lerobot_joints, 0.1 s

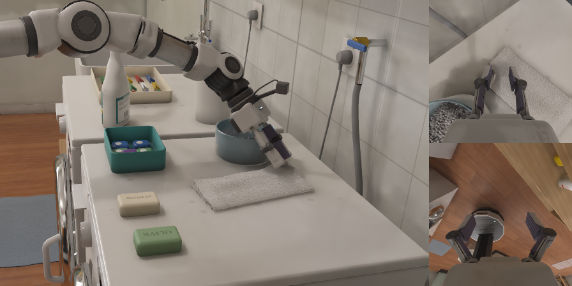R joints 117 0 68 0 -49 0, 679 -247 10, 0 0 -100, 0 -100 0, 96. L joints 113 59 36 23 -43 -72, 601 812 56, 67 4 -74, 6 -100 0, 35. Torso joints 608. Camera 948 -196 502, -42 83 -37, 88 47 6
{"right_j1.pos": 116.8, "right_j2.pos": 0.1, "right_j3.pos": 67.7, "right_j4.pos": 0.0, "right_j5.pos": -49.0, "right_j6.pos": -0.1, "right_grip.pos": 100, "left_j1.pos": 112.7, "left_j2.pos": 59.0, "left_j3.pos": 36.3, "left_j4.pos": 22.9, "left_j5.pos": -43.4, "left_j6.pos": -71.5, "left_grip.pos": 36, "t1.pos": 607.7}

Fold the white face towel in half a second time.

{"right_j1.pos": 116.9, "right_j2.pos": 0.1, "right_j3.pos": 67.8, "right_j4.pos": 0.0, "right_j5.pos": -49.0, "right_j6.pos": -0.1, "right_grip.pos": 100, "left_j1.pos": 120.6, "left_j2.pos": 60.7, "left_j3.pos": 40.3, "left_j4.pos": 11.6, "left_j5.pos": -42.0, "left_j6.pos": -64.3, "left_grip.pos": 36, "t1.pos": 607.7}
